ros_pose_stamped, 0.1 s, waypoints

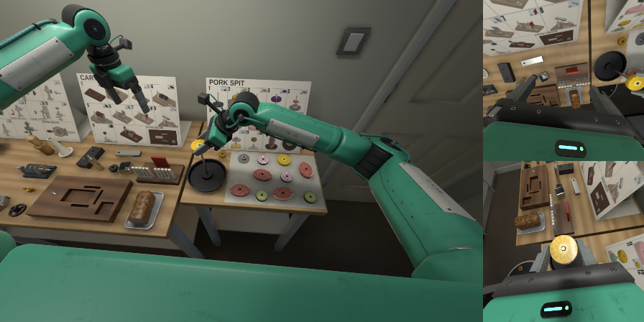R 524 177 192, 0 70 -71, 100 1 0, 54. L 600 404 282, 0 0 -100, -33 -94 0, 110. Base. Head 5 52. Camera 131 8 622, 62 5 -79, 8 -100 0
right_pose: {position: {x: 0.5238, y: 0.1773, z: 0.1917}, orientation: {x: -0.652, y: -0.657, z: -0.268, w: 0.269}}
right_gripper: {position: 0.0543}
left_pose: {position: {x: 0.6001, y: 0.4035, z: 0.2823}, orientation: {x: 0.986, y: -0.168, z: -0.002, w: 0.001}}
left_gripper: {position: 0.1100}
base: {forward: 0.0000, left: 0.0000, turn_left: 0.000}
head: {pan: 0.079, tilt: 0.901}

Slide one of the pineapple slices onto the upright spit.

right_pose: {position: {x: 0.5235, y: 0.1769, z: 0.1861}, orientation: {x: -0.649, y: -0.658, z: -0.268, w: 0.273}}
right_gripper: {position: 0.0488}
left_pose: {position: {x: 0.5997, y: 0.4032, z: 0.2817}, orientation: {x: 0.986, y: -0.165, z: -0.002, w: 0.000}}
base: {forward: 0.0000, left: -0.0001, turn_left: 0.000}
